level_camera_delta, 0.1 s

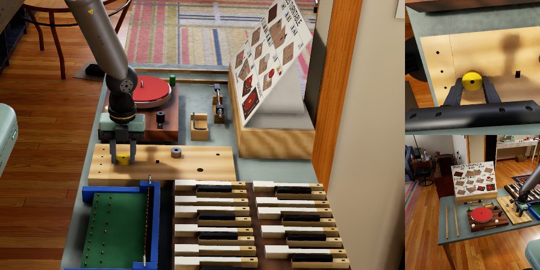R -163 875 1334, 0 100 0, 100 0 4, 37. Base. Camera 1673, 2 51 86, 100 -5 0

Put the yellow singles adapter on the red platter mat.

R500497501500500500490 B500500500
